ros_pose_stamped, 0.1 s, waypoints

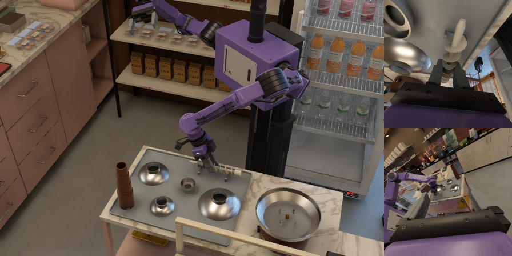R 380 -341 380, 59 77 -23, 70 -63 -32, 94. L 454 228 54, -24 37 -90, -83 -56 -1, 28. Camera 1274 1179 1319, -46 -61 -65, -79 61 0
right_pose: {position: {x: 0.3804, y: -0.3414, z: 0.3801}, orientation: {x: -0.750, y: -0.224, z: -0.504, w: 0.365}}
right_gripper: {position: 0.0940}
left_pose: {position: {x: 0.4536, y: 0.2280, z: 0.0539}, orientation: {x: -0.861, y: 0.457, z: 0.197, w: 0.111}}
left_gripper: {position: 0.0280}

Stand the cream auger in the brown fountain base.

right_pose: {position: {x: 0.3795, y: -0.3408, z: 0.3805}, orientation: {x: -0.750, y: -0.224, z: -0.504, w: 0.365}}
left_pose: {position: {x: 0.4517, y: 0.2612, z: 0.1060}, orientation: {x: -0.906, y: 0.388, z: 0.117, w: 0.125}}
left_gripper: {position: 0.0000}
